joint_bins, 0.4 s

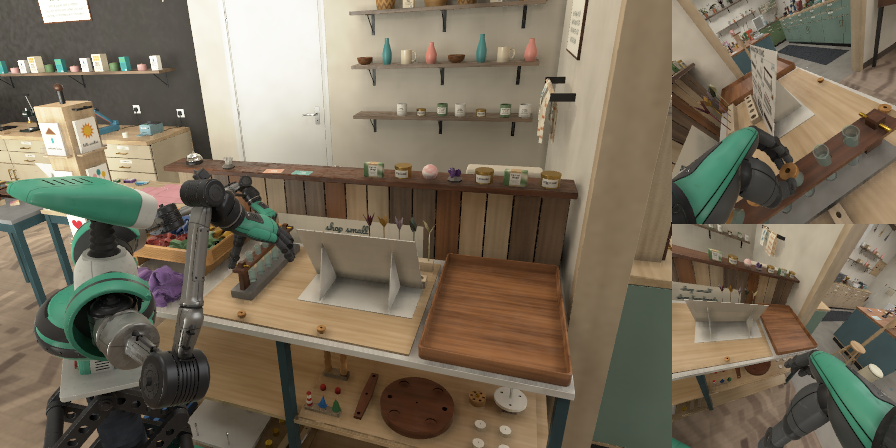R joints 93 74 -19 106 -81 115 -141, 361 -343 474, -1 26 -97, 100 0 -1, 96, tips 15 -12 123, 21 106 124, 4 106 125, -13 107 122, -28 104 102. L joints 83 53 -56 47 107 -90 -56, 580 409 170, -15 -14 -98, -60 80 -2, 17, tips 15 -30 124, 23 -63 126, 6 -62 125, -10 -43 56, -22 -42 51. Torso joints 229. Base. Camera 144 -1214 924, 38 83 -40, 90 -44 -5

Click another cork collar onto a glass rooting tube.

128 128 128 128 128 128 128 255 128 128 128 128 128 128 128 128 128 128 128 128 128 128 128 128 128 128 128 128 128 128 64 127 137 130 129 120 129 128 122 129 128 128 128 128 128 128 128 128 128 128
